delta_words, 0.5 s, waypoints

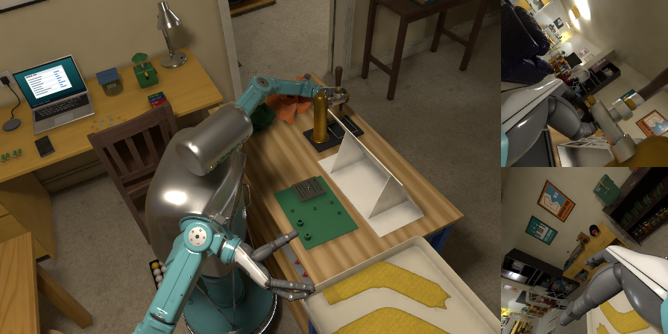R 21 742 407, 98 0 20, 19 29 -94, 96, tips 15 -12 123, 21 106 124, 4 106 125. L 260 1056 1302, 14 -16 -98, -99 1 -14, 14, tips 15 -25 123, 16 -65 124, 6 -44 63. Base. Camera 1223, -8 73 68, 99 11 0

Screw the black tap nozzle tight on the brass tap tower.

R right 0 tipaway 0 L right 1 down 1 near 1 cw 7 open 1t500501501i500497501m500501507 B500500500
